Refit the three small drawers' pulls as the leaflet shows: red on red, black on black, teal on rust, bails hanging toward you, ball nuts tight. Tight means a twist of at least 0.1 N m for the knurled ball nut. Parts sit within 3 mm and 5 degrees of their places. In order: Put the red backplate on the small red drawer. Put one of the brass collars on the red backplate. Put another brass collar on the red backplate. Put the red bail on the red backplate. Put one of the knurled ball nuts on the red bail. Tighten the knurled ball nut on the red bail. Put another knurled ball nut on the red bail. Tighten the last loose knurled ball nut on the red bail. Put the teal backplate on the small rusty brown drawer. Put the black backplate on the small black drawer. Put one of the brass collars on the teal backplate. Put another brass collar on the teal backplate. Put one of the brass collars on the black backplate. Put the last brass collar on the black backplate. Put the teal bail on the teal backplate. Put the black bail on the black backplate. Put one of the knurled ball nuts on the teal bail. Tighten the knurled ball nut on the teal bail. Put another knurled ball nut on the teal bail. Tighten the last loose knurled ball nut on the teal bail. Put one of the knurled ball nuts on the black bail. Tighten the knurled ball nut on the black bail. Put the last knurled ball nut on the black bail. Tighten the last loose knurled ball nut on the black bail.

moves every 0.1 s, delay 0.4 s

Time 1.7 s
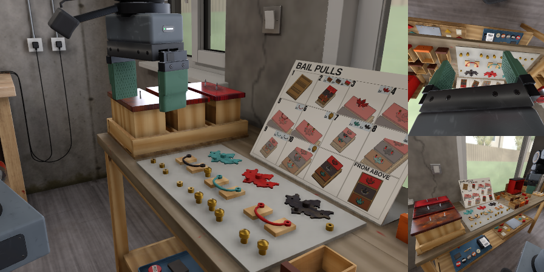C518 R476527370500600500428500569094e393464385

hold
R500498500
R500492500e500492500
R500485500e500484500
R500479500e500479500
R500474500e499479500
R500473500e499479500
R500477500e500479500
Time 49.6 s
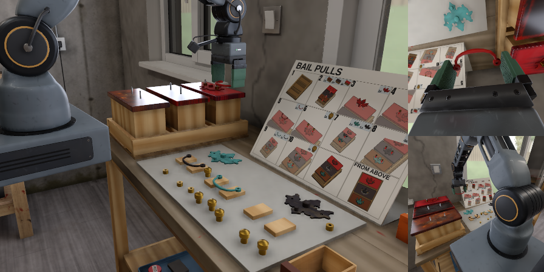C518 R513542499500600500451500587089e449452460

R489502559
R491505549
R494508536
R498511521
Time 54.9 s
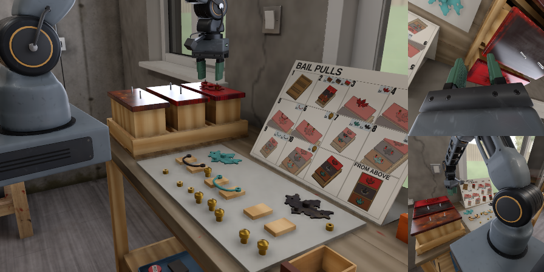C518 R501541504500600500406500534038e443449463

R499539446499476500500
R500540448499476500500
R500539449499477500500
R500538455499479500500
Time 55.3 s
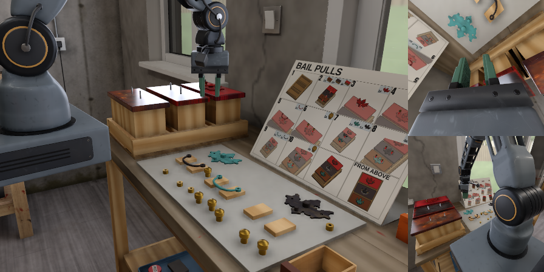C518 R500550479500600501400500500028e442445452

R500538463500482499500
R500534474500487499500
R499527486500493500500
R499518494499497500500
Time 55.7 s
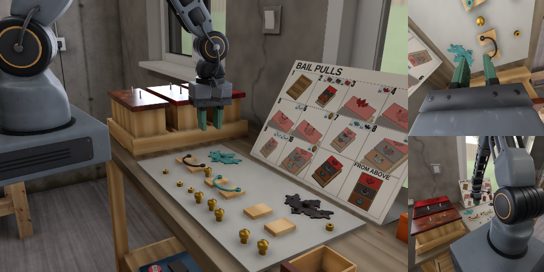C518 R500564460499600500404500471028e449448446

R499510499
R500504500
R500501500
hold
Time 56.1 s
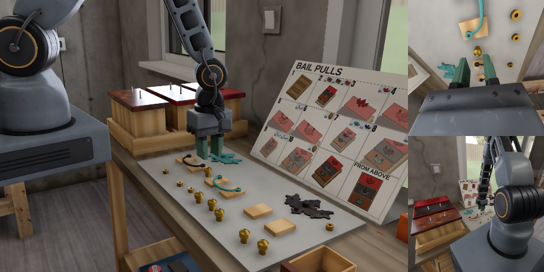C518 R499579449500600501412500452028e458454442

hold
R500502500
R499505500
R499510499
R499514499
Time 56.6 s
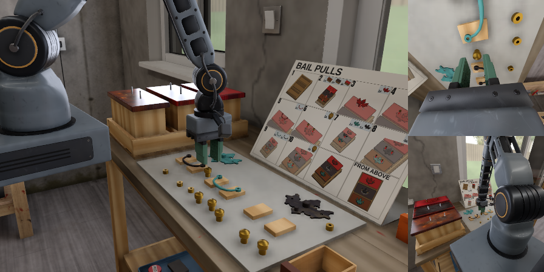C518 R499581448500600500412500452028e460456442

R500515499
R499513499
R500508500
R500505500
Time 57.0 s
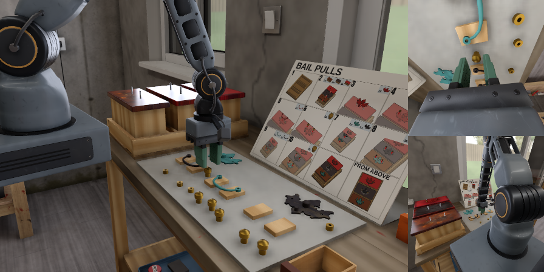C518 R498584448500600500412500452028e461457443

hold
hold
R500499500500500500472
hold
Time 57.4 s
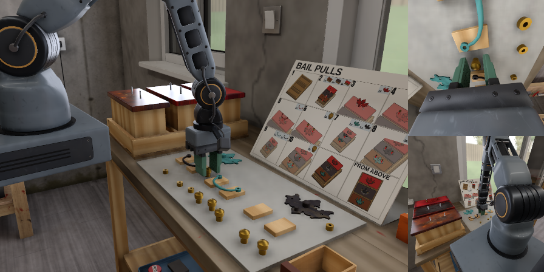C518 R498589448500600500412500452028e465461443

R500500500
hold
hold
hold
hold
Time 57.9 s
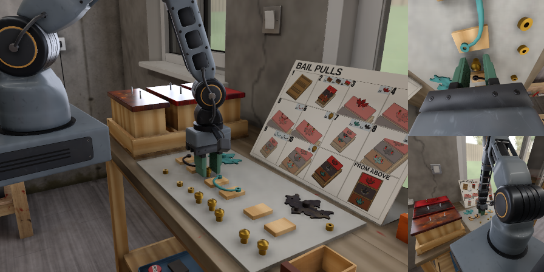C518 R498589448500600500412500452027e465461443

hold
R500496500
R500491501500499500500
R500481507500496500500
R500472515500492500500
R500462527500486500500
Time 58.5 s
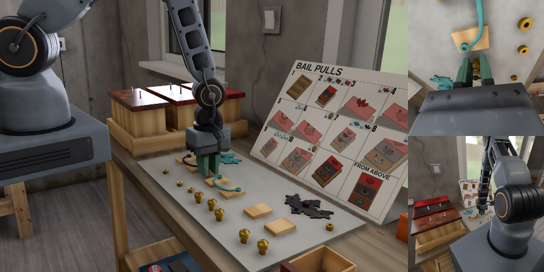C518 R498589448500600500412500452017e465461443

R499457537500481500500
R500453544500477500500
R501452547501474501500
R500453548501473501500
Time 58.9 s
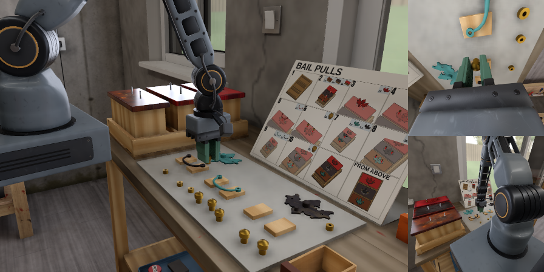C518 R498580452500600500417500445017e460456444

R499455548501474500500
R499459550500474500500
R500463554500473501500
R500472558500473501500
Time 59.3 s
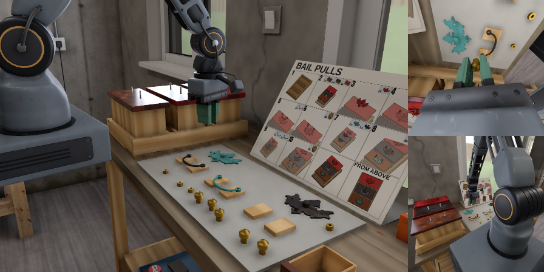C518 R499560470500600500440500420017e448447450

R499481561501474500500
R499491564501474500500
R499497566500474500500
R499499567500473500500
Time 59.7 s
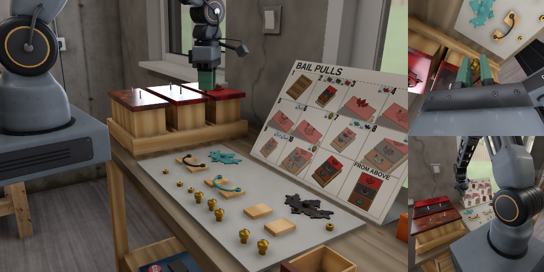C518 R499543492500600500475500403017e440444455

R499499566501474500500
R499500568501473500500
R499502567501474500500
R500503562501475500500
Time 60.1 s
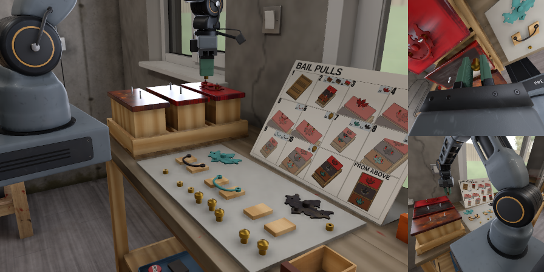C518 R499540519500600499512499401017e442450466

R501504553501477500500
R501506536501482500500
R501508521501488500500
R501508509
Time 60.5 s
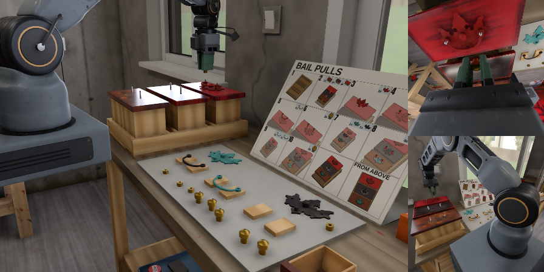C518 R498539546500600499549500413017e446464482

R501507503500498500500
R501505500
R500503499
R500502499
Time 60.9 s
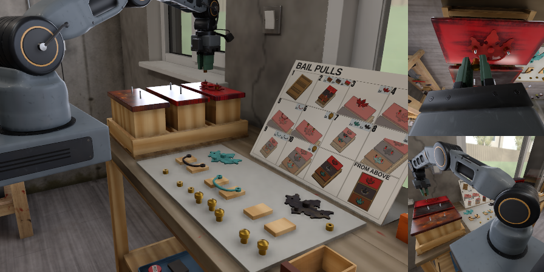C518 R499542560500600500567500426017e449480492

hold
hold
R500503500
R500506500
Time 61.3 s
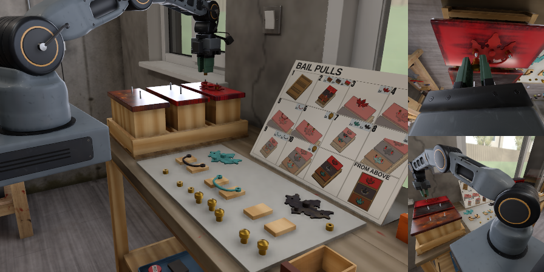C518 R499544560500600500568500427017e449482493

R500508500
R501506499
R500505499
R500505500500502500500
R500505500500512500500
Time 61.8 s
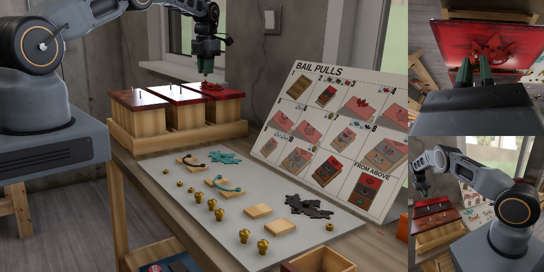C518 R499545560500600500568500427017e449483493

R500504500500524500500
R500504499500541500500
R500502499500553500500
R500501499500559500500
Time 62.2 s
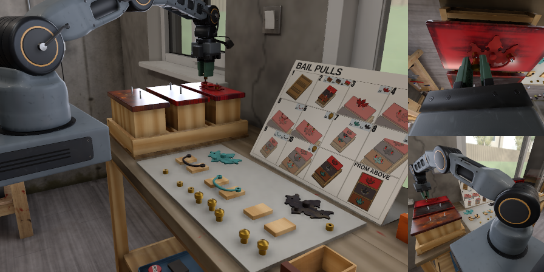C518 R499548560500600500567500426017e449483493

R500501499500560500500
R500501499500561500500
R500501499500561500500
R500501500500561500500
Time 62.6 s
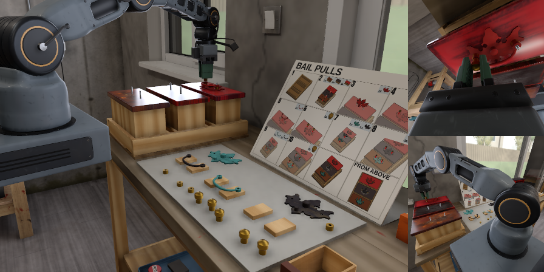C518 R499549560500600500520500402017e449483493

R500501500500560500500
R500501499500561500500
R500501499500561500500
R500501499500561500500
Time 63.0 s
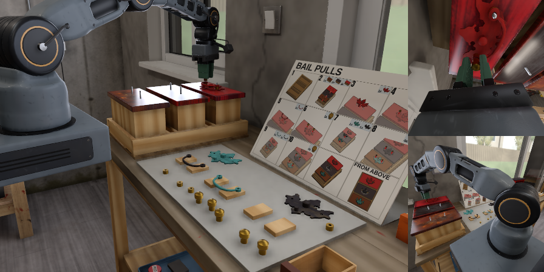C518 R499549560500600500437500422017e449483493

R500501499500561500500
R500501500500561500500
R500501500500561500500
R500501500500561500500
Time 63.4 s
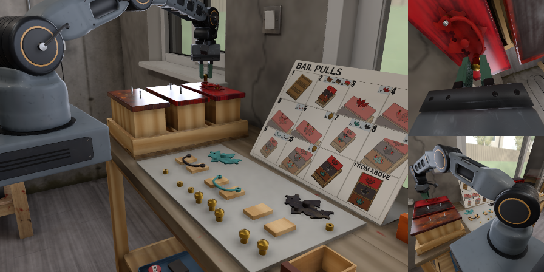C518 R499549560500600500400500498017e449482493

R500501500500560500500
R500502500500561500500
R500502500500560500500
R500502500500561500500
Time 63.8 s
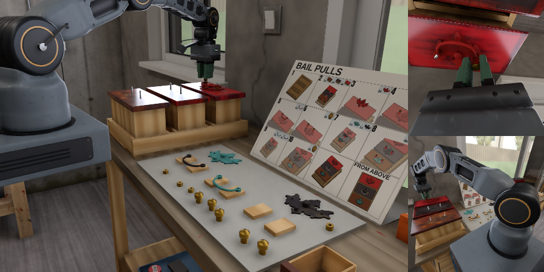C518 R498549560500600500435500576017e449483493

R501502500500561500500
R501502500500560500500
R501502500500560500500
R501502500500561500500
